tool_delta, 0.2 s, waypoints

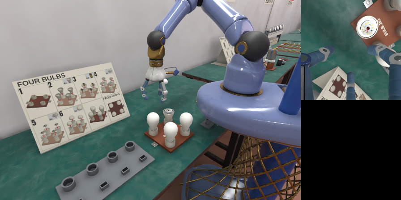R 22 348 687, 0 100 -1, -43 -1 -90, 73, tips 0 -45 147, 39 22 146, -39 22 147. Base. Camera 491, -1 47 88, 100 2 0

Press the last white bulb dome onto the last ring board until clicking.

R485449507501500498500t500500500i500500499m500500500
